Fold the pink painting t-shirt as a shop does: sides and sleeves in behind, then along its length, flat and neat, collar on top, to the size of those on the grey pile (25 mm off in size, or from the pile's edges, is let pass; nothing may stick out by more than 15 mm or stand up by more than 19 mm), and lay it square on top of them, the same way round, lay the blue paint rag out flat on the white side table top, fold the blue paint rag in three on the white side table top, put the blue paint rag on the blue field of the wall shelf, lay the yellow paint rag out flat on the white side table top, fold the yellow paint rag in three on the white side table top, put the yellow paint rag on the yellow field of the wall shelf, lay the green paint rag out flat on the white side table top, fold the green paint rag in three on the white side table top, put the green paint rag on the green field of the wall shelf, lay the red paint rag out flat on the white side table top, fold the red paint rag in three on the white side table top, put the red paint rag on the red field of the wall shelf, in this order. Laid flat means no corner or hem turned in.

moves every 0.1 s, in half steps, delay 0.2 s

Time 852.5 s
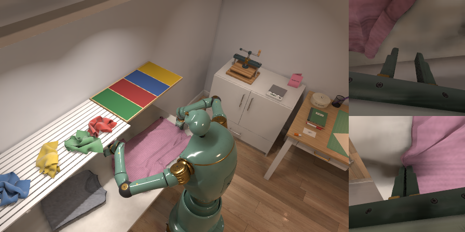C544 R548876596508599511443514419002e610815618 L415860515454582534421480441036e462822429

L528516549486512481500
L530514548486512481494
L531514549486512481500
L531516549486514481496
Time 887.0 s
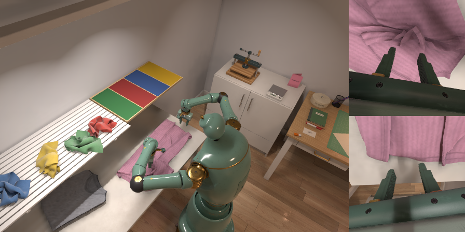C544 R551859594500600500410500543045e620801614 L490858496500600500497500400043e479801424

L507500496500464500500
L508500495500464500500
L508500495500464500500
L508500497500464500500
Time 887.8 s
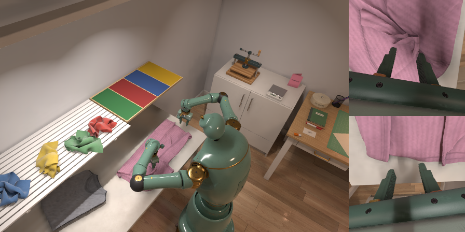C544 R551859594500600500410500543045e620801614 L494860494500600500553500415040e479798423

L507502496499464498500
L508502497500464500500
L507500496500464500500
L507500496500464500500
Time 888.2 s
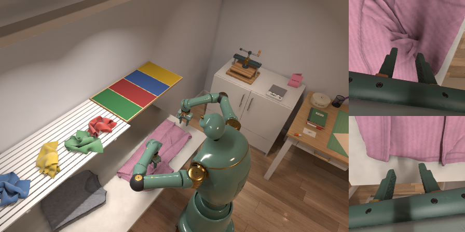C544 R551859594500600500410500543045e620801614 L495860493500600500575500433036e479796423

L507500496500464500500
L508502497500464500503
L508502497500464500500
L508500497500466500494
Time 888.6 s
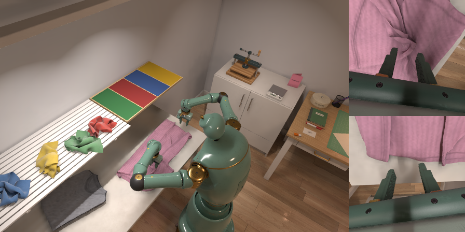C544 R551859594500600500410500543045e620801614 L496860492500600500590500457037e479795423

L505500497500474500500
L503502498500482500500
L502500499500490500500
hold
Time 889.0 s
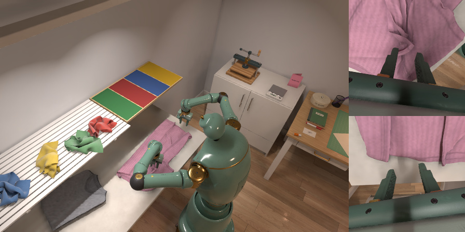C544 R551859594500600500410500543045e620801614 L498861492500600500597500477033e479794423

hold
hold
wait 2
L502514499500504500500
L504530500500510500500
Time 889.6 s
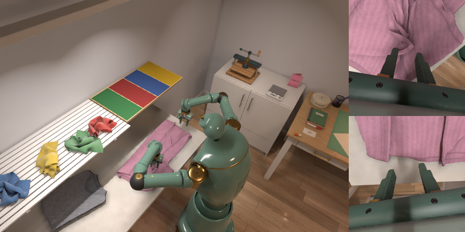C544 R551859594500600500410500543045e620801614 L498861492500600500598500481033e479794423

L504534500500512500500
L503534501500510500500
L503532501503510501500
L504530500503510501491
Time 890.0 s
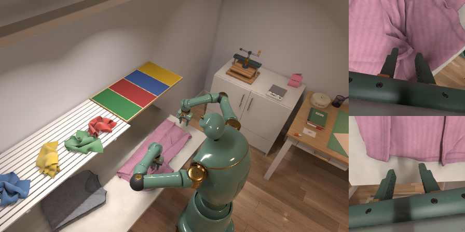C544 R551859594500600500410500543045e620801614 L498867492500600500597500474033e479797424

L502518499500506500500
L498506501500502500490
hold
L498500501500500500493
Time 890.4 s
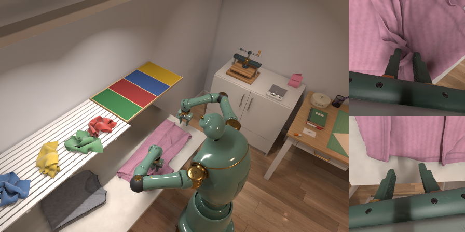C544 R551859594500600500410500543045e620801614 L498872492500600500595500469014e479801424

L498500501500500500493
L498498501500500500495
L497494502
L497490502
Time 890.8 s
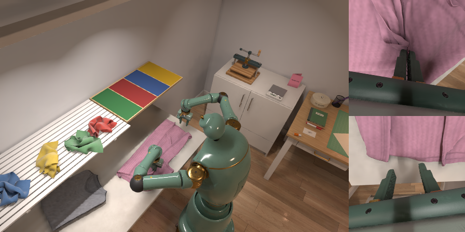C544 R551859594500600500410500543045e620801614 L498872492500600500595500469003e479801425

L492486503
L489480505
L487476506
L485472507
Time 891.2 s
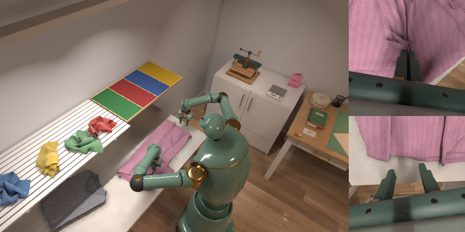C544 R551859594500600500410500543045e620801614 L496870493500600500595500469003e479800425

L486472508e500476504
L486474508
L492484505
hold
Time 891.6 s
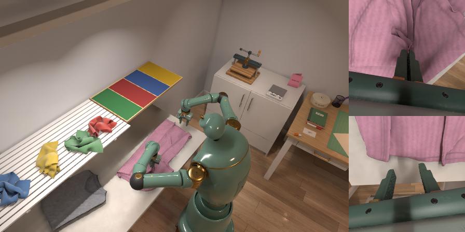C544 R551859594500600500410500543045e620801614 L493864495500600500595500469003e479797425

hold
hold
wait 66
L488490507505502508500
L479480515511506517500
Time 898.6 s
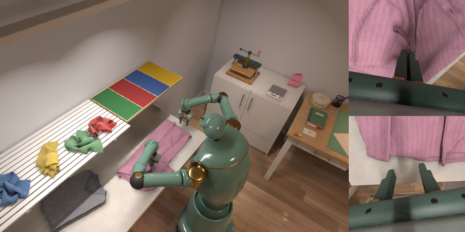C544 R551859594500600500410500543045e620801614 L492863495500600500595500469003e479795425

L476474518513506520500
L477476517512506519500
L485486510507504512500
L495494503503502505500
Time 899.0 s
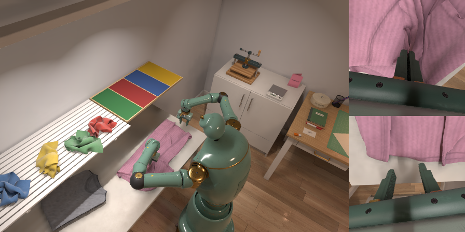C544 R551859594500600500410500543045e620801614 L488859498489599508593513466002e479794425

hold
hold
hold
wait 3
B502500500
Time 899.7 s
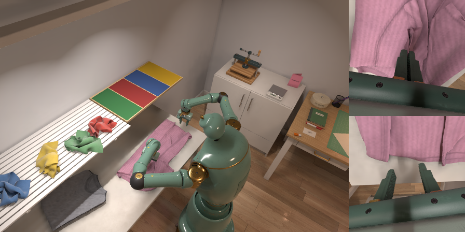C544 R551859594500600500410500543045e620801614 L487858499486598510592517465002e479794424

B506500500
B511500500
B515500500
B518500501
B519500501
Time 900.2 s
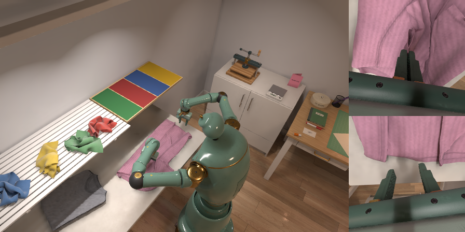C544 R548859596500600500410500543045e616801617 L484858501486598510592517465002e476794427

B520500500
B521500500
B520500501
B518500501
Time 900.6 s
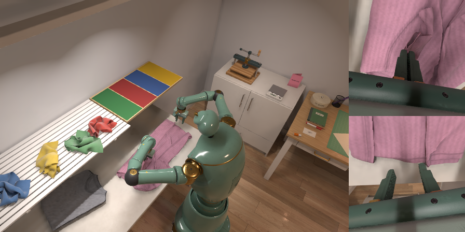C544 R542859600500600500410500543045e611801621 L478858505486598510592517465002e471794430

B515500500
B511500500
B507500500
hold
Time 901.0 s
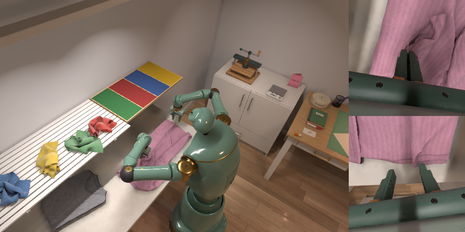C544 R535859605500600500410500543045e604801625 L471858510486598510592517465002e464794434

hold
hold
hold
hold
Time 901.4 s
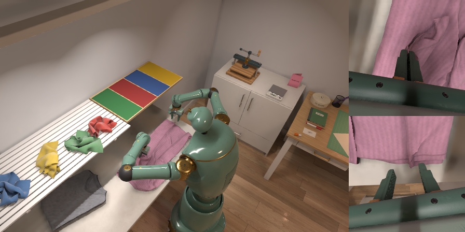C544 R534859606500600500410500543045e603801626 L470858511486598510592517465002e463794435

hold
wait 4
L490498506502502503500
L476496518504504507500
L459494528507504512500
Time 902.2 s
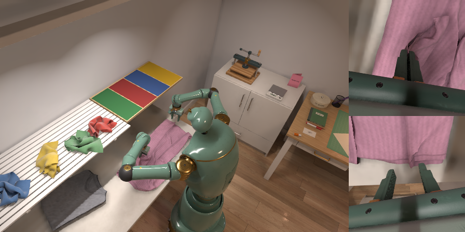C544 R534859606500600500410500543045e603801626 L470858511485598510592517465002e463794436

L447492536509506518500
L442490539510508520500
L440488540512508519500
L441490541513508520500
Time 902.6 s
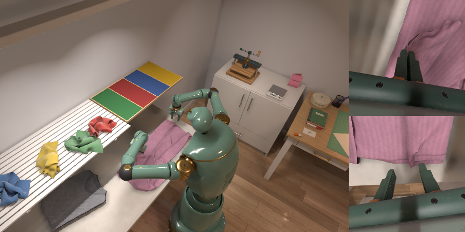C544 R534859606500600500410500543045e603801626 L462857516478596515589526463002e462795438

L444492542511508521500
L444496542510508520500
L444502542509508518500
L443510540509506518500
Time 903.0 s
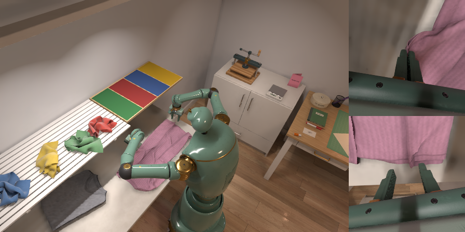C544 R534859606500600500410500543045e603801626 L449855525466591524582541460002e462798441

L446516538508506516500
L443516538507506515500
L443516538505506516500
L445518537506506517500e501516528
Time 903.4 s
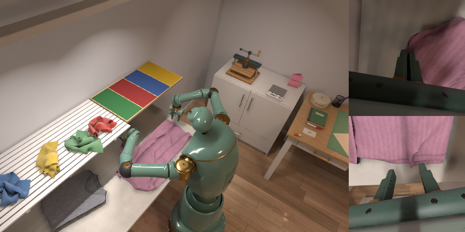C544 R534859606500600500410500543045e603801626 L435858536456584531574554459002e461803448

L446520538508506516500
L448524537507506515500
L449528536506506513500
L453532534506504513500
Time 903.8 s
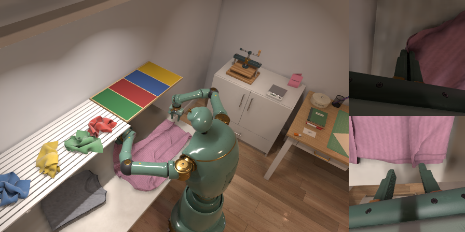C544 R534859606500600500410500543045e603801626 L423863544449578536566563458002e462808455

L455532530505502511500
L464526525504502510500
L477518519503502508500
L489508509
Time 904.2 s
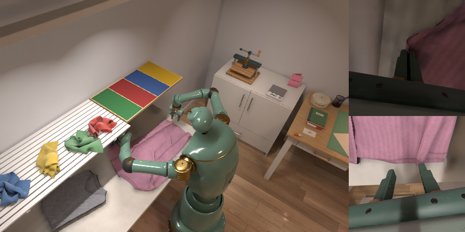C544 R534859606500600500410500543045e603801626 L413869551444573540560568458002e463813461

hold
hold
hold
hold
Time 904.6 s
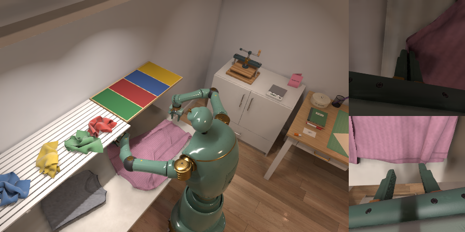C544 R534859606500600500410500543045e603801626 L410872553442571541557571458002e464815464

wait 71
L490500499501500502500
L479502497
L475502497502500503500
L477500498
L487498498
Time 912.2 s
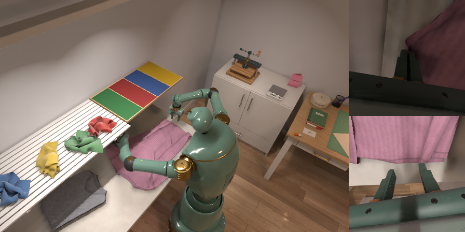C544 R534859606500600500410500543045e603801626 L408872553442570541557571458002e464815465

L496498498
hold
hold
hold
hold
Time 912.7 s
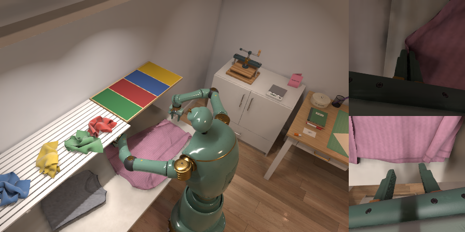C544 R534859606500600500410500543045e603801626 L405872552441569541556572459002e464816465

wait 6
L510492494499502498500
L519484486498502497500
L530474477497500495500
L540470470495500492500e489470464
L547468466494500490500
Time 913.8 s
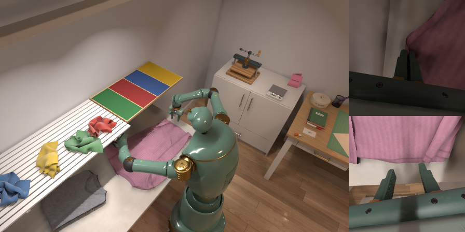C544 R534859606500600500410500543045e603801626 L408870550443571541557571458002e464814463

L547468466494500490500
L548472463491500489500
L549476462491500489500
L552480463493500488500
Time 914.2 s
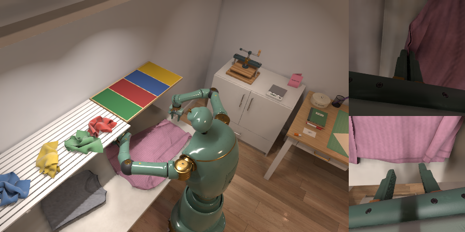C544 R534859606500600500410500543045e603801626 L417863543447576538561565455002e462808454

L552482463493500488500
L551484461490500487500
L550484459490500487500
L552486458491500489500
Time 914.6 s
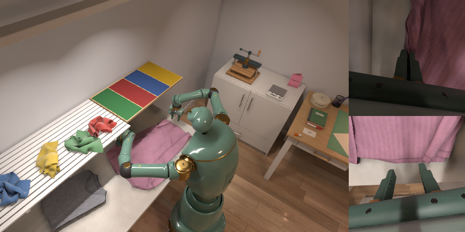C544 R534859606500600500410500543045e603801626 L430858534455583533567556451002e461803445

L553488457490500487500e504476472
L555496459488502484500
L558500461486502481500
L559506459483502477500
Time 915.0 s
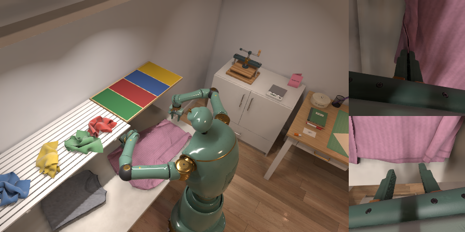C544 R534859606500600500410500543045e603801626 L441856525462589527571546447002e462799438

L558508457482502478500
L555510456482504478500
L553510457483504477500
L548516460482502476500
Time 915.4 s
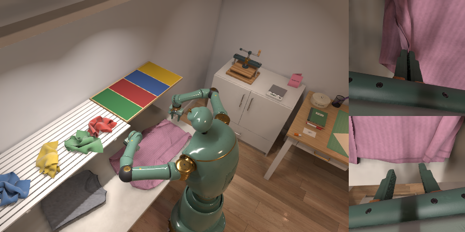C544 R534859606500600500410500543045e603801626 L453857516477596517576528441002e463796435

L545522463480504475500
L543524464480504472500
L542524465480504472500
L540526466480504472500
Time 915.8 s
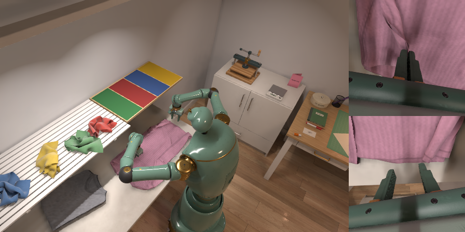C544 R534859606500600500410500543045e603801626 L462861509493600506577509437002e463796434

L538524467480504472500
L531516474485504479500
L522510482489502486500
L513506490
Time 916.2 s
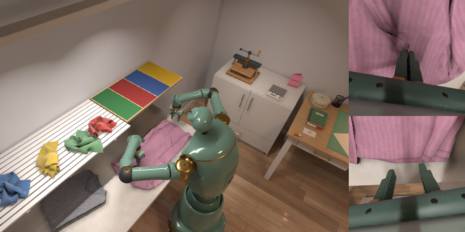C544 R534859606500600500410500543045e603801626 L471866501514599491574483435002e463798436

hold
hold
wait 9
R494506501500500500503
R487516506500500500497
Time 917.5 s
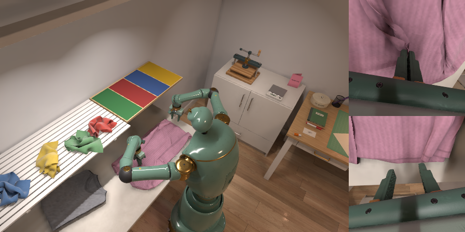C544 R534859606500600500410500543045e603801626 L472867500517598488574480435002e463798436

R479526511 L500498500499500498500
R472534515
R472536515
R475538513
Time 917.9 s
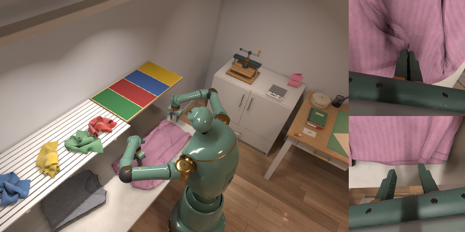C544 R531862607500600500410500543042e600803626 L472867500517598488573479435002e463798436

R481542512
R486544508500500500503
R493534504
R496522500501500502485
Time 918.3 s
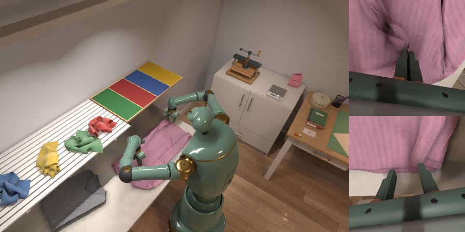C544 R525873611501600500410501543043e595809625 L472867500517598488573479435002e463798436

R498512501
R498504501500500500485
R498500501
R498500501500500500490
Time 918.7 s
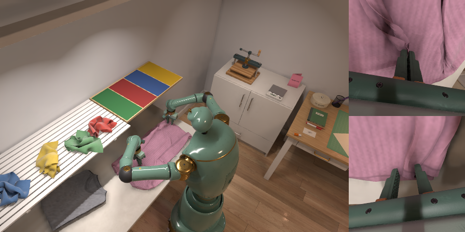C544 R524877611500600500410500543030e594811624 L472867500517598488573479435002e463798436

R497500502
R498500501500500500494
R498500501500500500494
R499500503
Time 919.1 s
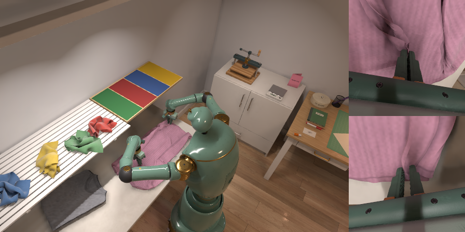C544 R523877612501600500410501543011e593811624 L472867500517598488573479435002e463798436

R501498502
R503496501
R506494499
R508492497
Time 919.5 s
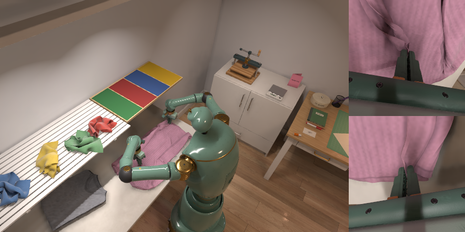C544 R523877612501600500410501543004e593811624 L472867500517598488573479435002e463798436

R508488497
R508488497
R506492499
hold
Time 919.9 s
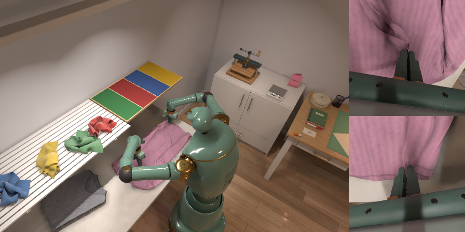C544 R524875612500600500410501543004e595810624 L472867500517598488573479435002e463798436

hold
hold
R503498498499502498500 L505500497
R507498496497504495500 L511502495
R513498494494504490500 L516502492499500498500
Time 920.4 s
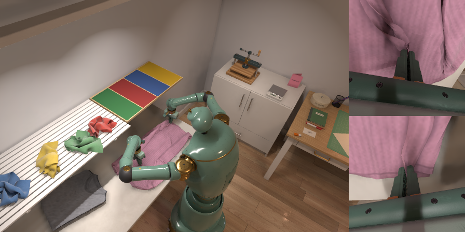C544 R525875612501600500410501543004e595809625 L472867500517598488573479435002e463798436

R516496492492504486500 L521502492
R516496492493506485500 L521502492499500498500e500494500
R516494492493506485500 L520504490496500498500
R516494492492506484500 L520502490
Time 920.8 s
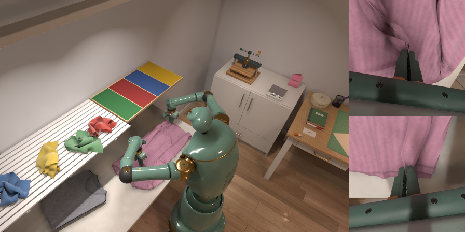C544 R528874610509599495412510546004e593808624 L476868499518598488573478436002e463798435

R515494490492506484500 L521502489499500498500
R512494493493504488500 L518502491499500498500
R508496495495502492500 L513502494
R505500497
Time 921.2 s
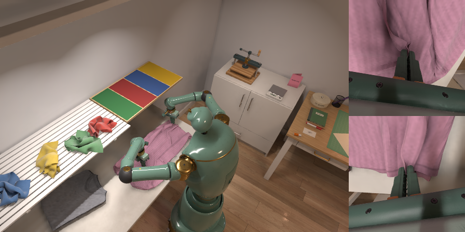C544 R531873609518598489415521548004e591807624 L479869497519597486573477436002e463798435

R503500498
hold
L502498499
hold
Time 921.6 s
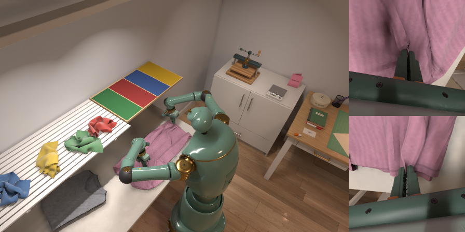C544 R532873608522597487417526549004e590807624 L481869496519597486573476436002e463798435

hold
R502498503501502502500 L501500497
R503498508502502503500 L502500496
R500500512503500505500 L502502496
R498500515503500505500 L501502494
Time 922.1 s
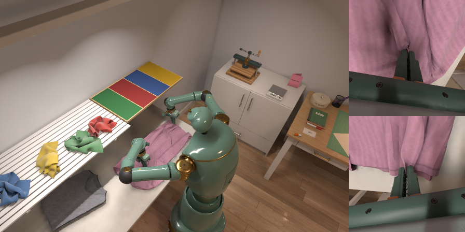C544 R532873609521597487417525550004e591807624 L481869496519597486573476436002e463798434

R497500518503500505500 L503502493
R499500517504500507500 L504502495
R501500513503500505500 L502502496502500499500
R501498509502500503500
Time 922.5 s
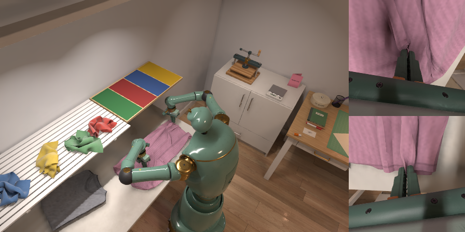C544 R531873612517598489416520550004e593807625 L481870495519597486573476436002e463798433

R500498504 L502500499
hold
hold
hold
hold
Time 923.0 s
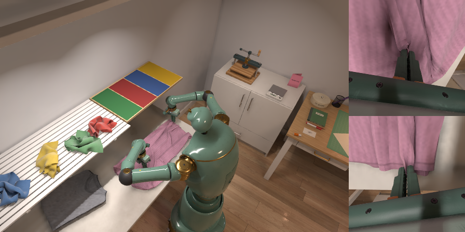C544 R532873614515598491415518550004e595807625 L481870495520597487573476436002e463799433

R497500502502500503500 L503500498499500498500
R493500504504500507500 L506502499
R492504505505500508500 L509506499497500499500
R488506507507500512500 L511510498496500498500
R485506510508500514500 L511510498
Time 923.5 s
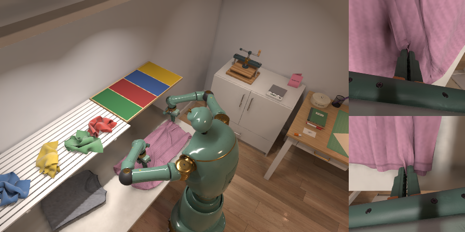C544 R530873615512599493415514550004e595808625 L482871495520597486573475436002e463799433

R485504510508500514500 L511508498498498497500
R487504506507498512500 L511506498
R492502503505498508500 L506504499497500499500
R496500500 L504502500
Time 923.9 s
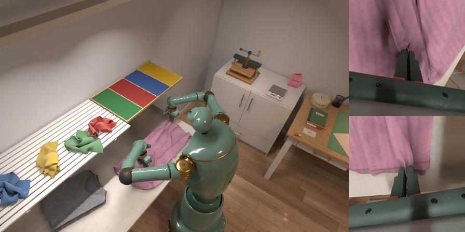C544 R527875617502600499414503551004e597809625 L484873494523596484573473437002e463800434

L502500499
hold
hold
hold
